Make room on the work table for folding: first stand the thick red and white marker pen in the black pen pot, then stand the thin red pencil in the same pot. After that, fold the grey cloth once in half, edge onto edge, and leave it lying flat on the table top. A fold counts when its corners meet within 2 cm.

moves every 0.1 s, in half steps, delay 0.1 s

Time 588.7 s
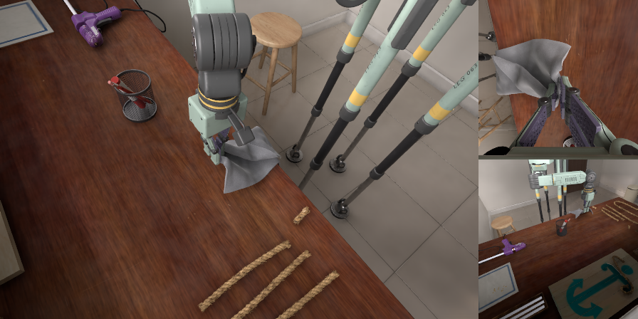C557 R500616328500600500419500441005e490559418

R482502485
R475502480
R471502479
R469502477
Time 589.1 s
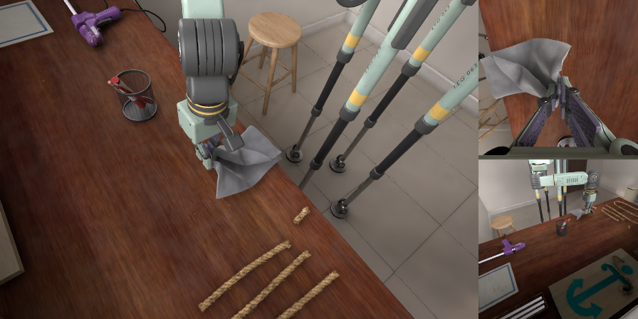C557 R495617324501600500419500441005e491560414

R467502477
R469504477
R469504479
R471504479
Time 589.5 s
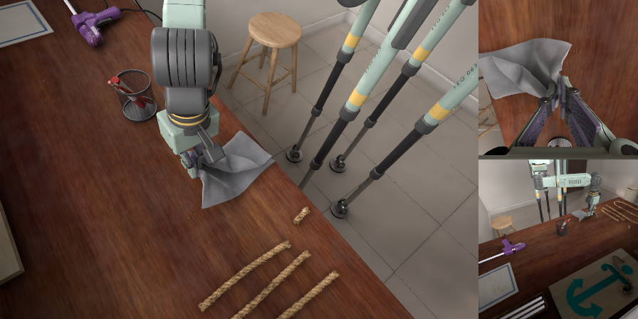C557 R488618319501600500419501441005e492561409

R471506479
R471508477
R471510479
R471512479
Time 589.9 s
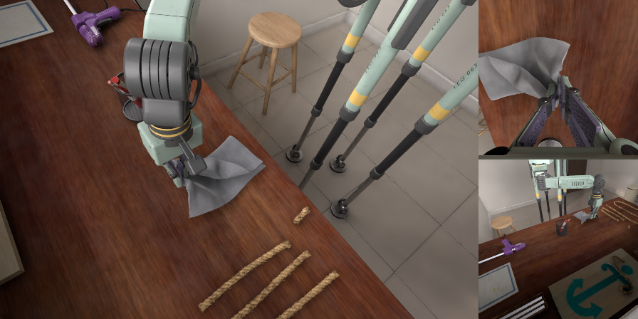C557 R482619314501600500419501441005e494563404

R471518479
R475524480
R480528485
R489530492
